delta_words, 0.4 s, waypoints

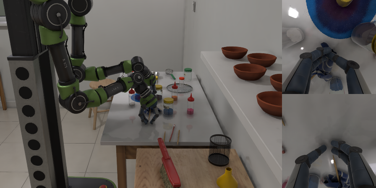R 34 710 1393, 1 100 0, -97 1 24, 10, tips 0 -15 146, 12 13 146, -12 13 146. L 40 688 1644, 0 100 0, 92 0 40, 0, tips 0 2 141, 12 -3 143, -12 -7 145. Base. Camera 728, 0 37 93, 100 1 0

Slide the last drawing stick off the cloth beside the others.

R right 1 up 11 away 16 ccw 2 tipleft 1t500501499i500500500m500500500 L right 0t500488494i500509496m500515493 B500500500
